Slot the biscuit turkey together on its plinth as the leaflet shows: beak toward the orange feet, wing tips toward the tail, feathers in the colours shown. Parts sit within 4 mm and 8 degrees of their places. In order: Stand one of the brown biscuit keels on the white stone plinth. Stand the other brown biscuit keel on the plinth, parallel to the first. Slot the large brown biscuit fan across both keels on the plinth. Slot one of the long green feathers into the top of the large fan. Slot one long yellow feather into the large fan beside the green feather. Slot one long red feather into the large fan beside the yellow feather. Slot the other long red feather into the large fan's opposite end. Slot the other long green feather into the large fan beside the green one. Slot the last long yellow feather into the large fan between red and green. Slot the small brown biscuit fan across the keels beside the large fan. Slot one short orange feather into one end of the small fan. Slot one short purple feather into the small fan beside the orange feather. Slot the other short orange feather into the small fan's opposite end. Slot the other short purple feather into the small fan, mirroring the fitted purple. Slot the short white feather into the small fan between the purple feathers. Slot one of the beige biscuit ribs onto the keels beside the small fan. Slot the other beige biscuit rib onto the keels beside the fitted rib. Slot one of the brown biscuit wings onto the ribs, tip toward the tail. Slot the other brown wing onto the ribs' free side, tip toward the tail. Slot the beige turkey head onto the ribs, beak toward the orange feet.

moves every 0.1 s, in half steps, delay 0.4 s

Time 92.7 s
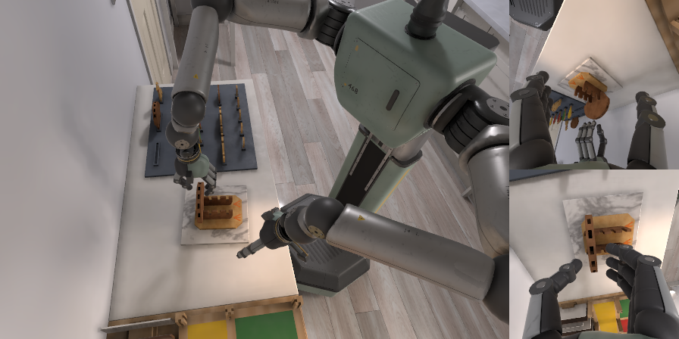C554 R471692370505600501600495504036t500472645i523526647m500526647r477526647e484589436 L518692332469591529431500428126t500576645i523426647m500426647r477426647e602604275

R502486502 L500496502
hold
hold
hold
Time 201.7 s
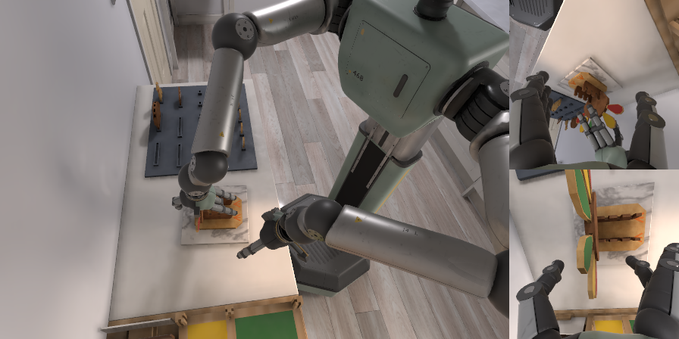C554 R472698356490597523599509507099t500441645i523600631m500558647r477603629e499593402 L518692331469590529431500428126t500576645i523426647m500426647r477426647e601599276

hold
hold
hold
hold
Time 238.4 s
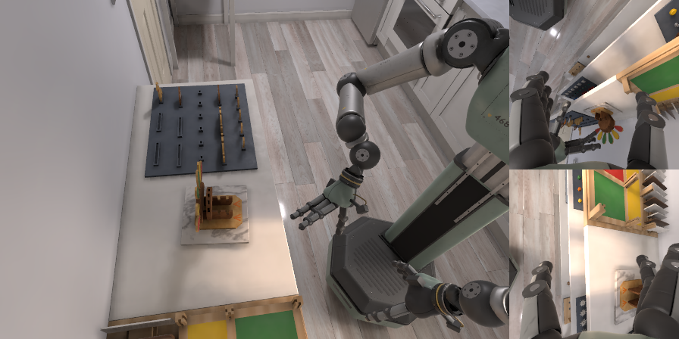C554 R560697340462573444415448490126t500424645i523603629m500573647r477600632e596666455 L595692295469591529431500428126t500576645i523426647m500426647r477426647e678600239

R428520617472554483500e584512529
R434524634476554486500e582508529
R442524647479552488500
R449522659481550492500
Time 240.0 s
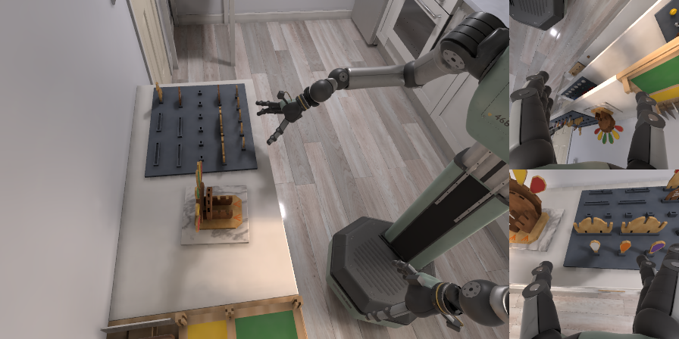C554 R523707449420557481478501598126t500424645i523603629m500573647r477600632e657667478 L595692296469591529431500428126t500576645i523426647m500426647r477426647e677600239

hold
hold
hold
hold
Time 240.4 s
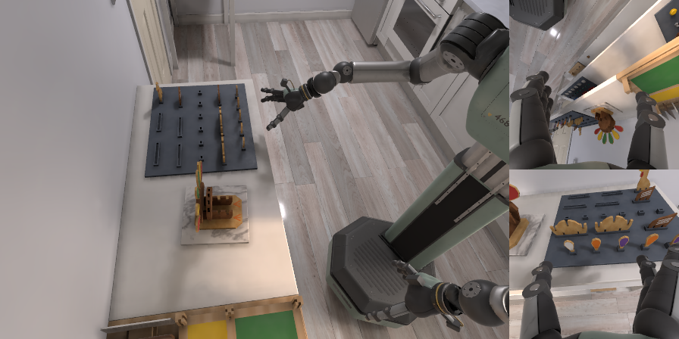C554 R525705463417555490488500599126t500424645i523603629m500573647r477600632e661665479 L595692296469591529431500428126t500576645i523426647m500426647r477426647e677600239

R502498498
R502496496
hold
hold
R504498500
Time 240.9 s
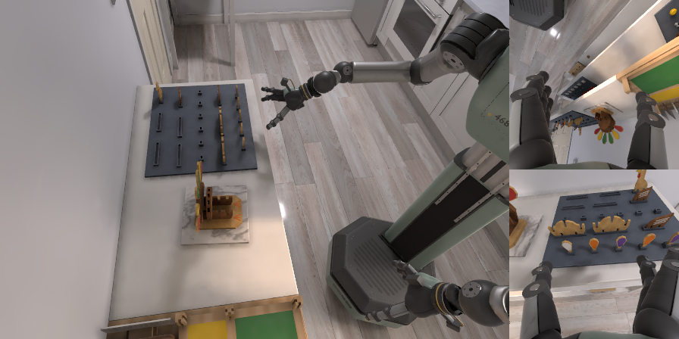C554 R525705463417555490488500599126t500424645i523603629m500573647r477600632e662665479 L595692296469591529431500428126t500576645i523426647m500426647r477426647e677600239

hold
hold
hold
hold
hold
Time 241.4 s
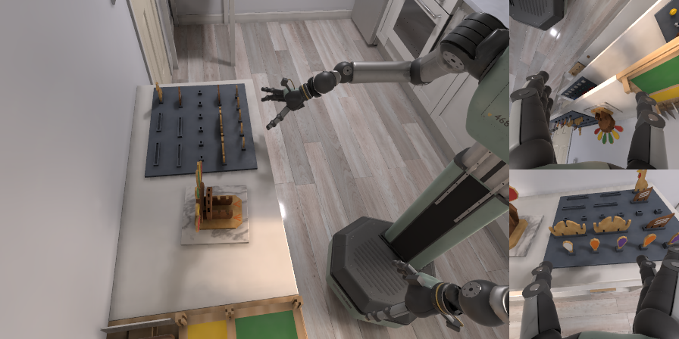C554 R525705463417555490488500599126t500424645i523603629m500573647r477600632e662665479 L595692296469591529431500428126t500576645i523426647m500426647r477426647e677600239

R500500500t500504500m500497500r500503497
R496504498t500507500m500494500
R492506499t500510500m500491500
R488508499t500510500m500490500
R484510500t500509500m500490500
R482510498t500508499m500490499
R479510496500500498500t500506499m500490499e472502503
R480510498t500506500m500490500
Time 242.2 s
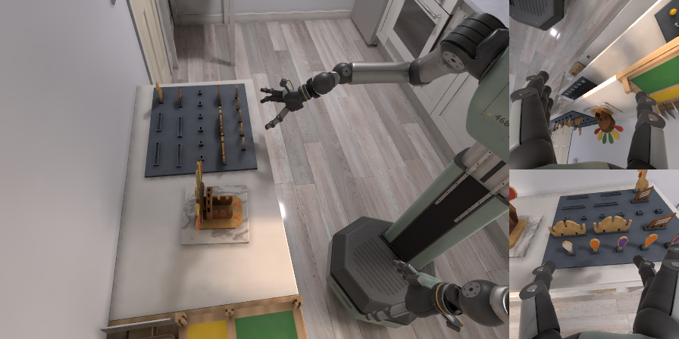C554 R524706463417555490488500599118t500431645i523603629m500567647r477599632e660665478 L595692296469591529431500428126t500576645i523426647m500426647r477426647e677600239

R480510498t500507500m500490500
R480514500t500508500m500489500
R480514498t500509500m500488500
R480512498502500500500t500509500m500488500
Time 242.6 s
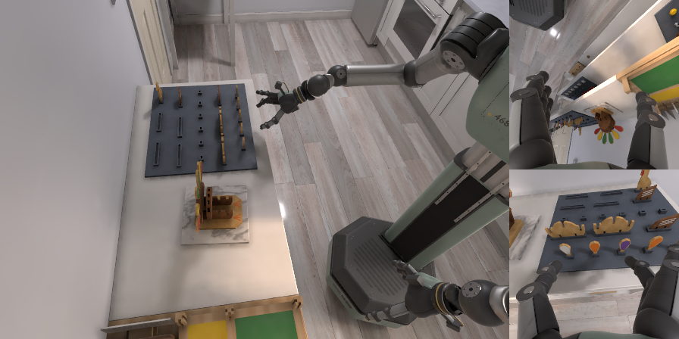C554 R520709462417556490488500599095t500441645i523603629m500554647r477599632e656666478 L595692296469591529431500428126t500576645i523426647m500426647r477426647e677600239

R480512498t500508500m500488500
R480512498t500508500m500495500
R482510498t500508500m500495500
R486508500t500509500m500496500
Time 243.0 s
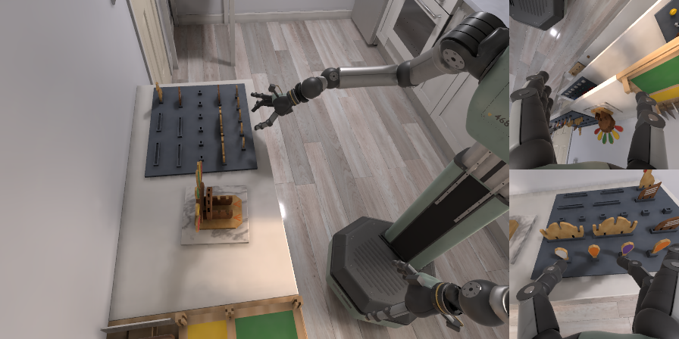C554 R515712462418556490488500599074t500449645i523603629m500541647r477599632e651668477 L595692296469591529431500428126t500576645i523426647m500426647r477426647e677600239

R492506499t500510500
R496502498t500501500
R498500498t500505499i500499501m500491498r500502498
Rt500502500i500500499m500499500r500504497
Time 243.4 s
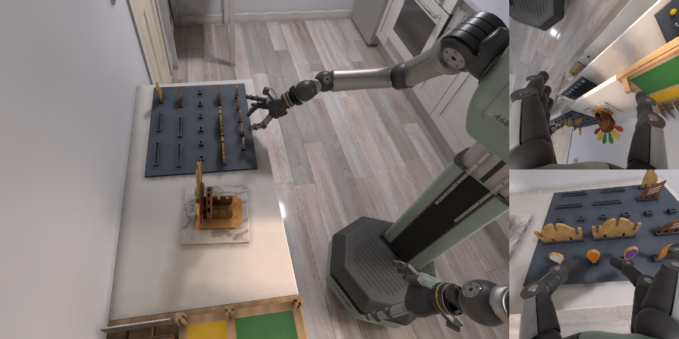C554 R510715462418556490488500599056t500458645i523603629m500531647r477599632e646669476 L595692296469591529431500428126t500576645i523426647m500426647r477426647e677600239

Rt500505500m500502500
Rt500502500m500503501
Rt500505499i500501499m500493498r500500499
Rt500502500i500503497m500501500r500501499
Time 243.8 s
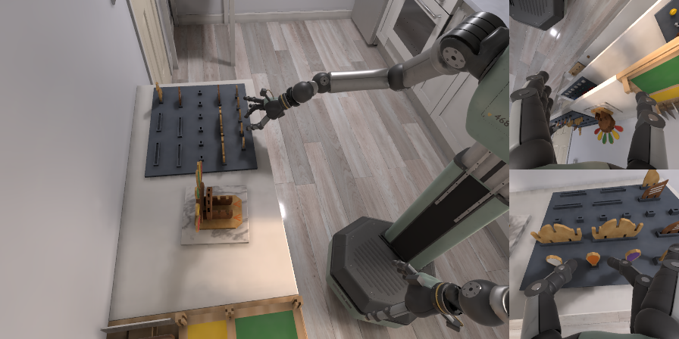C554 R508716462418556491488500599044t500464645i523602629m500526646r477599633e644670476 L595692296469591529431500428126t500576645i523426647m500426647r477426647e677600239

Rt500502500i500502498
hold
hold
R498500500500498500500i500503498
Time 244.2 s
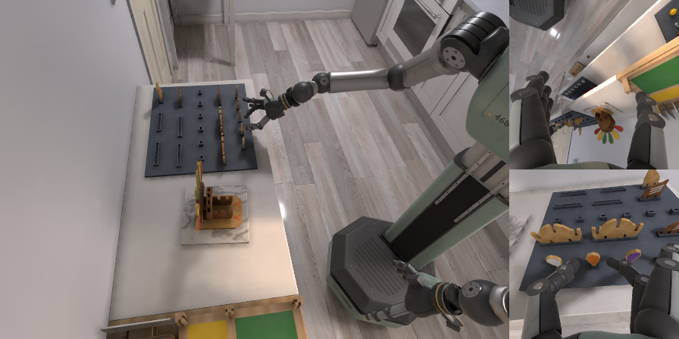C554 R508716462418556491488500599040t500468645i523599633m500525646r477602630e644670476 L595692296469591529431500428126t500576645i523426647m500426647r477426647e677600239

R494502499
R490506499i500504496
R486510500i500504497
R488510499
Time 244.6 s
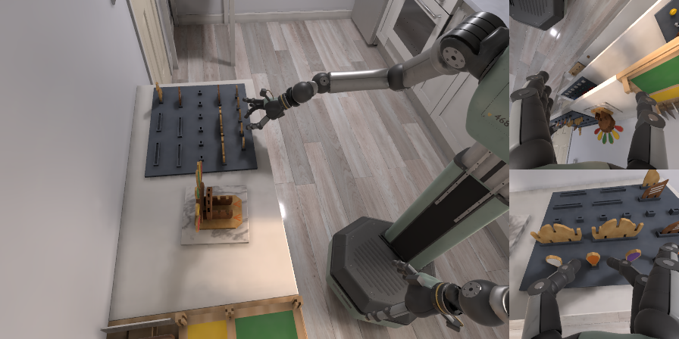C554 R508716462418556491488500599040t500470645i523597634m500527646r477603629e644670476 L595692296469591529431500428126t500576645i523426647m500426647r477426647e677600239

R490506497
R494502499
R496502498
hold
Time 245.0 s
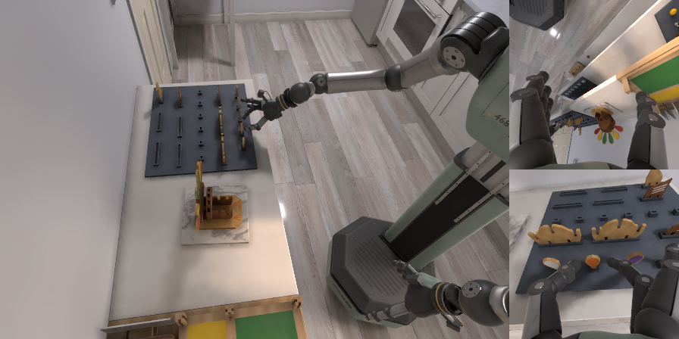C554 R505718462418556490487500599040t500470645i523601631m500527646r477603629e641670475 L595692296469591529431500428126t500576645i523426647m500426647r477426647e677600239

hold
hold
hold
hold
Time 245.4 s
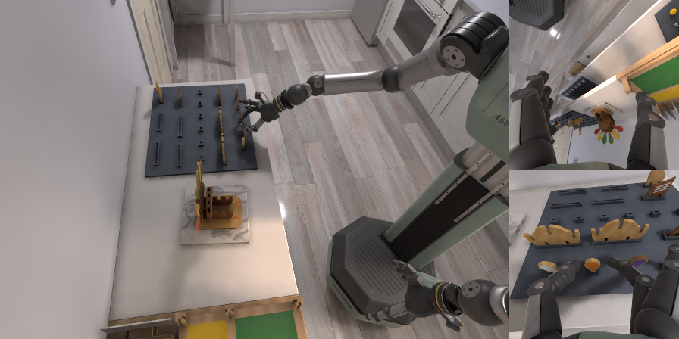C554 R503720461418556490487500599040t500470645i523602629m500527646r477603629e639671474 L595692296469591529431500428126t500576645i523426647m500426647r477426647e677600239

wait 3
Rt500503500m500497500
R504496498t500506500m500494500
Rt500509500m500491500e496496504
Rt500505500m500497500
Rt500504499i500499501m500495499r500498502
Rt500501500i500501500m500499500r500499500
Rt500504500m500496500
Rr500501499
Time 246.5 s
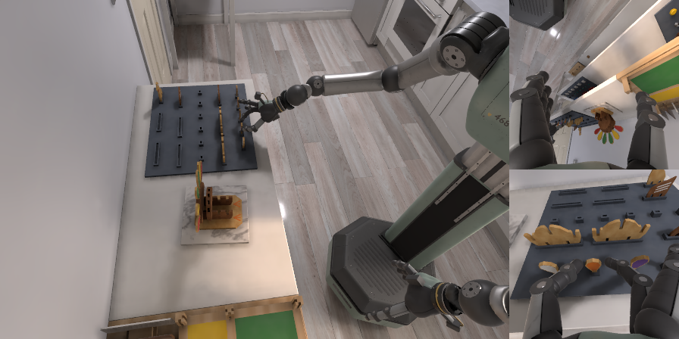C554 R503720461418556490487500599030t500475645i523602629m500522646r477603629e639670475 L595692296469591529431500428126t500576645i523426647m500426647r477426647e677600239

Rt500504500
Rm500496499r500500501
Rt500505498i500497502m500491497r500496504
Rt500504498i500494505m500492497r500494505
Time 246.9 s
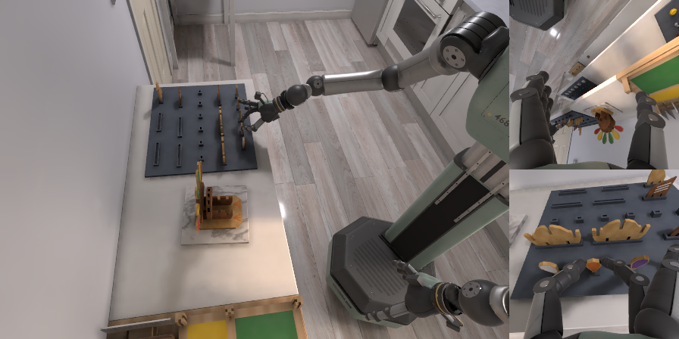C554 R503720461418556490487500599021t500479645i523602629m500518646r477601630e639670475 L595692296469591529431500428126t500576645i523426647m500426647r477426647e677600239

Rt500504499i500494505m500494499r500494505
R502494498i500497502m500494499r500494505
R502476496i500499501m500494498r500494505
R503456492t500505499m500493498
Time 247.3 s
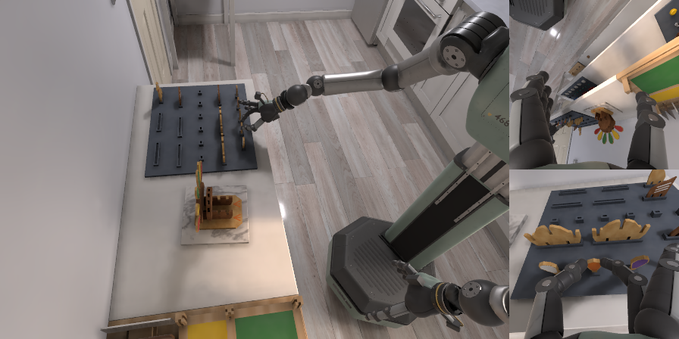C554 R503720461418556490487500599017t500481645i523599632m500516646r477601631e639670475 L595692296469591529431500428126t500576645i523426647m500426647r477426647e677600239

R506438481504500500500t500505499i500501500m500494498r500497502
R507426469508500501500t500505499i500499500m500495499
R502504502500500500500t500499501i500510491m500504502r500511491
Rt500499501i500511491m500502502
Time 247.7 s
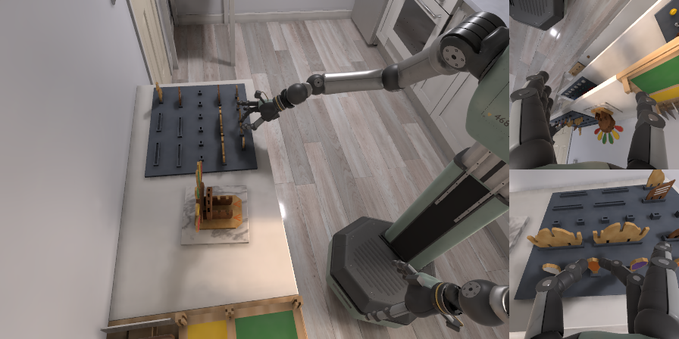C554 R503717460418556490487500599012t500483644i523592638m500512645r477594637e639670475 L595692296469591529431500428126t500576645i523426647m500426647r477426647e677600239

Rt500502499i500506496m500497499r500509493
Rt500506498i500495504m500491497r500499501
Ri500494505r500493506
Rt500497501i500503497m500507502r500503498
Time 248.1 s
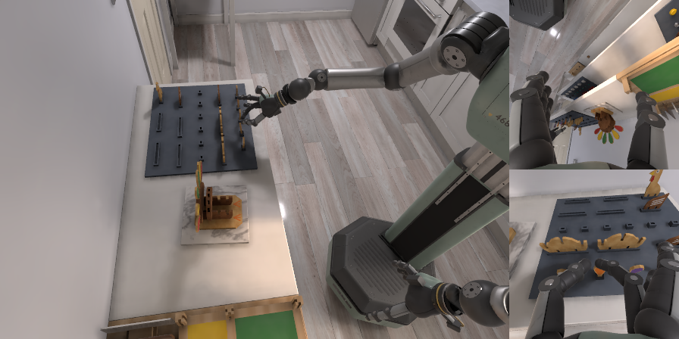C554 R504713459418557491488498599006t500486644i523596634m500510645r477595636e639669476 L595692295469591529431500428126t500576645i523426647m500426647r477426647e677600239

Rt500496502m500509503r500504496
Ri500506495r500506495
hold
hold
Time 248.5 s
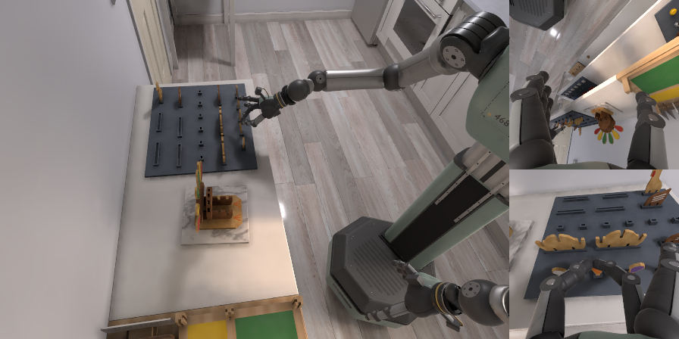C554 R503713459418556490487499599000t500489643i523596635m500505644r477597635e639670475 L595692296469591529431500428126t500576645i523426647m500426647r477426647e677600239

R500498502t500499500m500501500
R496500504498500500500t500495500m500504500
R492500505t500492500m500508500
R492500505t500489500m500510500
R496502504t500488500m500511500
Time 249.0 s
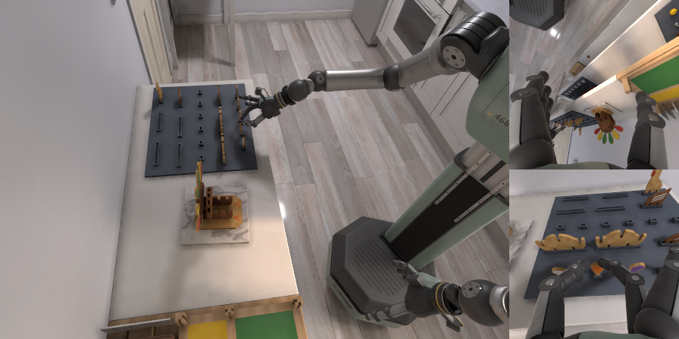C554 R503713459418557490487499599010t500486645i523603629m500513646r477603629e639670475 L595692296469591529431500428126t500576645i523426647m500426647r477426647e677600239

R498506504498500502500m500508500
R500512502t500495500e496500498
R502518500
R502518500
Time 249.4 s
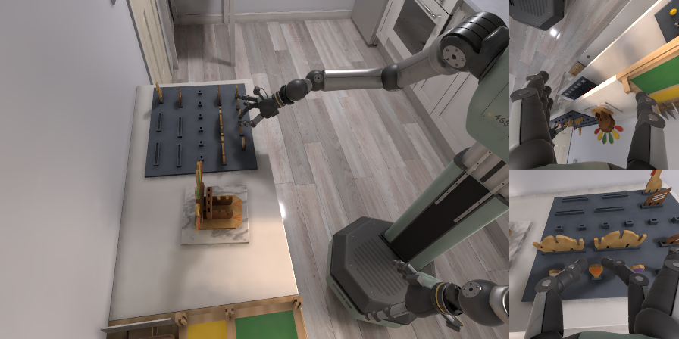C554 R502713460418556490487500599023t500479645i523603629m500520646r477603629e638670475 L595692296469591529431500428126t500576645i523426647m500426647r477426647e677600239

R504516500
R504512500
R504510500
R502506500
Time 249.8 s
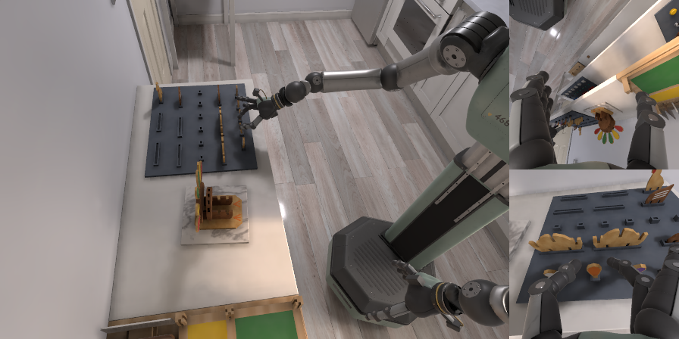C554 R501716461418556489487500599039t500471645i523603629m500528646r477603629e637670475 L595692296469591529431500428126t500576645i523426647m500426647r477426647e677600239

R502504500
hold
hold
hold
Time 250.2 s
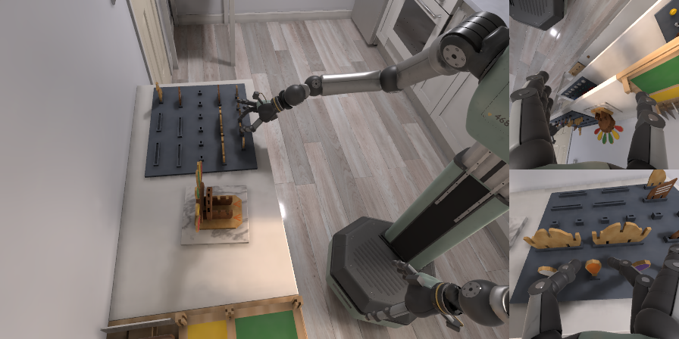C554 R501720461418556489487500599039t500471645i523603629m500528646r477603629e637671474 L595692296469591529431500428126t500576645i523426647m500426647r477426647e677600239

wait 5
R502498498t500503500m500497500
Rt500507500m500494500
R502498498t500510500m500491500
Rt500501500m500498500
Rt500505499i500497502m500493498r500498501
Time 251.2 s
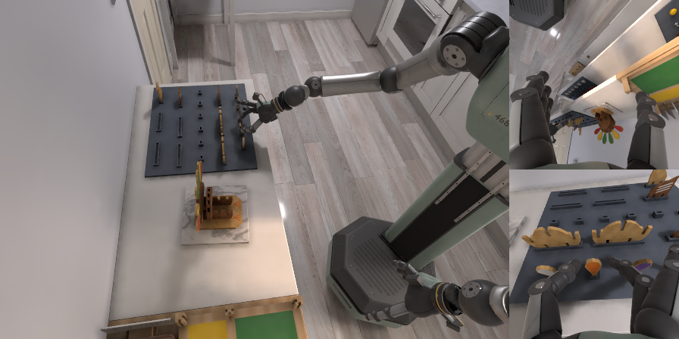C554 R501721461418556489487500599039t500471645i523603629m500528646r477603629e637671474 L595692296469591529431500428126t500576645i523426647m500426647r477426647e677600239

Rt500502500i500499500m500498500r500500499
Rt500505500i500501499m500496500r500501499
Rt500499500m500501501
Rt500502499i500499501m500496499r500499502
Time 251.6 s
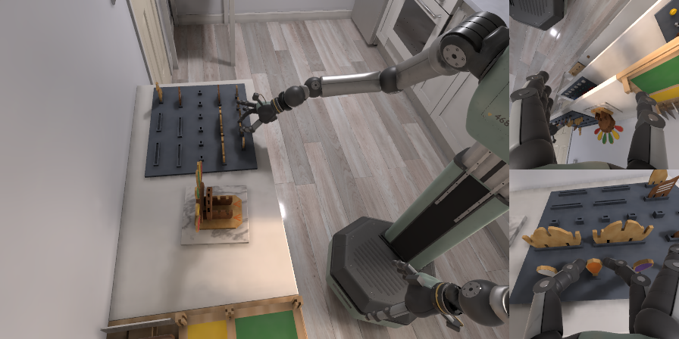C554 R501721460418556489487500599027t500477645i523603629m500521646r477603629e637671473 L595692296469591529431500428126t500576645i523426647m500426647r477426647e677600239

Ri500495504r500494505
Rt500504499i500494505
Ri500495504
Ri500496504r500501499
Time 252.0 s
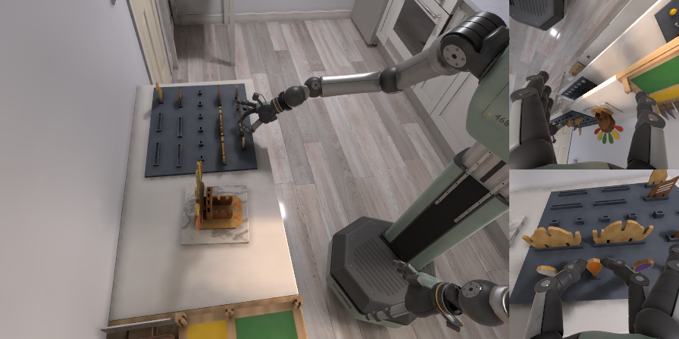C554 R501721460418556489487500599023t500479645i523603629m500519647r477603629e637671473 L595692296469591529431500428126t500576645i523426647m500426647r477426647e677600239

Ri500495504m500496499r500503498
Ri500495504
Ri500498501r500503498
Ri500499501r500501499
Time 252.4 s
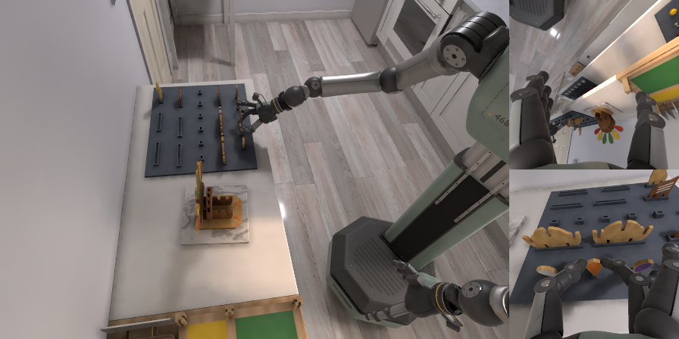C554 R501721460418556489487500599021t500480644i523597634m500518646r477593637e637671473 L595692296469591529431500428126t500576645i523426647m500426647r477426647e677600239

hold
R502496500i500498501m500495498
R502492500i500501499r500498502
R502486500i500501499r500496502
R502484500t500504499i500498501m500495499r500497502
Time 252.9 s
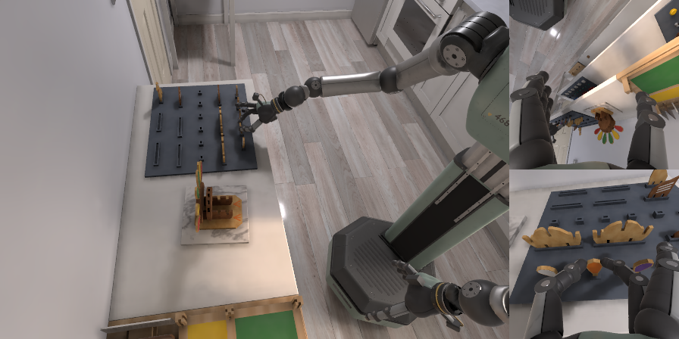C554 R501721460418556489487500599020t500480644i523593637m500518646r477596635e637671473 L595692296469591529431500428126t500576645i523426647m500426647r477426647e677600239

R500482498r500497502
R500480498i500496502r500495503
R502480500i500496502m500494498r500496503
R502482500i500497502r500496502
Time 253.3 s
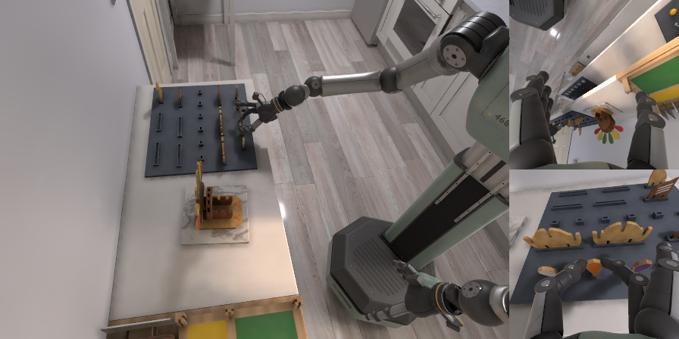C554 R501719461418556490488500599020t500480645i523593637m500518646r477593637e637671474 L595692296469591529431500428126t500576645i523426647m500426647r477426647e677600239

Rt500504499i500497502m500493498
R502494500r500498501
Ri500498501r500498501
Rt500505499i500498501r500498501
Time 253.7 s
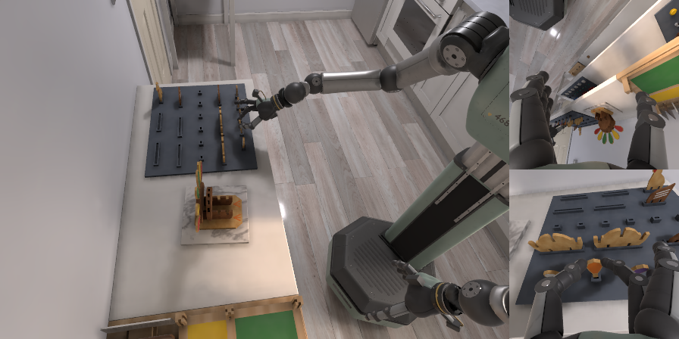C554 R501716460418556490487500599020t500480644i523588640m500518646r477589640e637670474 L595692296469591529431500428126t500576645i523426647m500426647r477426647e677600239

Ri500498501m500493498r500497501
Ri500498501r500498501
Rt500505498i500498501m500492497r500498501
Rt500506498i500498501
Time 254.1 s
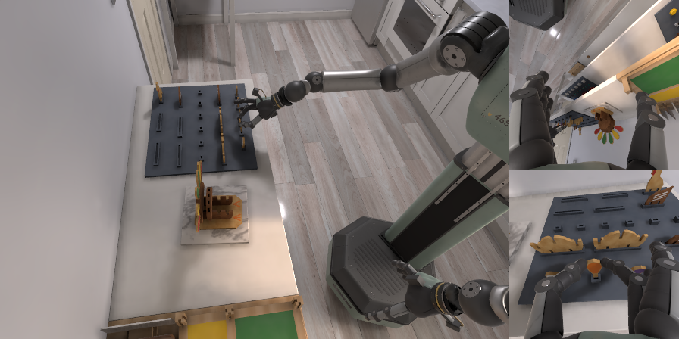C554 R501715460418556490487500599020t500480645i523585641m500518646r477586641e637670475 L595692296469591529431500428126t500576645i523426647m500426647r477426647e677600239

hold
R502496500i500498501m500491497r500498501
R512486499i500498501r500497501
R522472500i500497501r500497502e517492512
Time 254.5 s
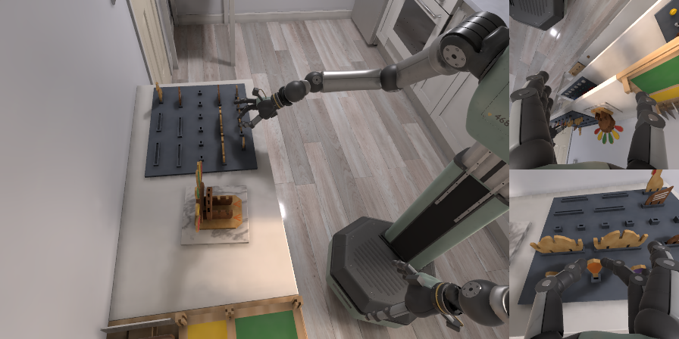C554 R501715460418556489487500599019t500481645i523583642m500518646r477583642e637670475 L595692296469591529431500428126t500576645i523426647m500426647r477426647e677600239

R529454493504500500500
R529438485508500501500
R519444468510500503500i500499501r500498501
R508458449513500505500e500504496
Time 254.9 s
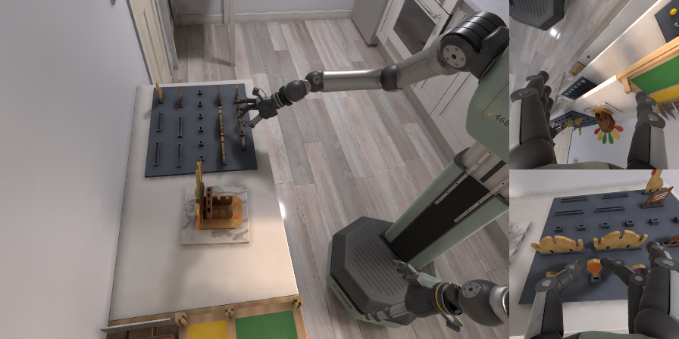C554 R501714460418556489487500599019t500481645i523581643m500517646r477581643e638670475 L595692296469591529431500428126t500576645i523426647m500426647r477426647e677600239

R499476434517502504500
R493488422519502504500
R493492416517500504500e472514479
R495492416517500504500
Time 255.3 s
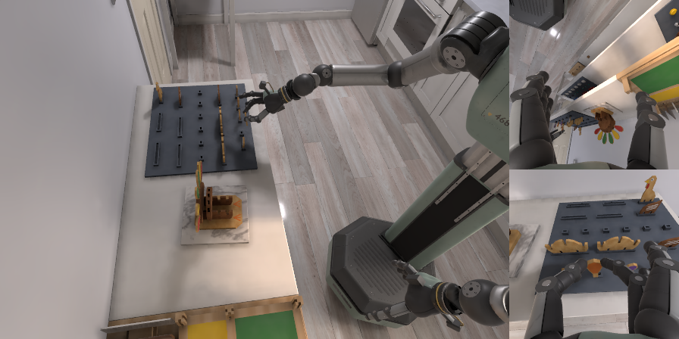C554 R506703457417556492488495599019t500481645i523579644m500517646r477579645e642668477 L595692296469591529431500428126t500576645i523426647m500426647r477426647e677600239

R495492418519500504500
R493494416519500504500
R491492417517500506500e431502477
R493492416517500506500
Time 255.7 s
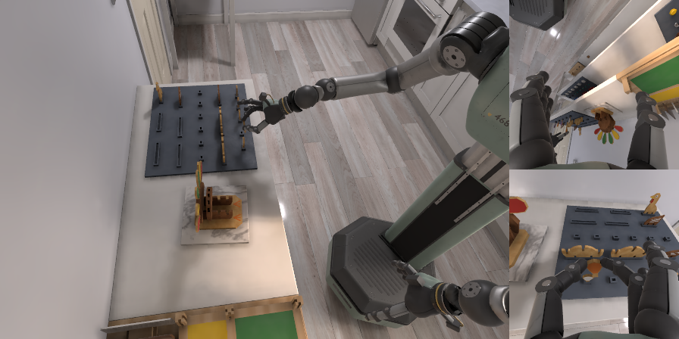C554 R505700441416554500488482598019t500481645i523578645m500517646r477578645e638671473 L595692296469591529431500428126t500576645i523426647m500426647r477426647e677600239

R493492420519502504500
R493490420519502504500
R495492420517502504500
R495496420517500504500
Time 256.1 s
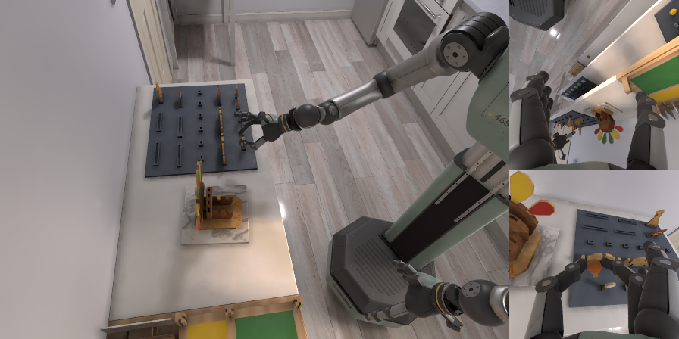C554 R503699423414551507489469595019t500481645i523578645m500517646r477578645e627673469 L595692296469591529431500428126t500576645i523426647m500426647r477426647e677600239

R493498416517500504500e440506408
R491498415517502504500
R489496417515502504500
R489496417514500502500
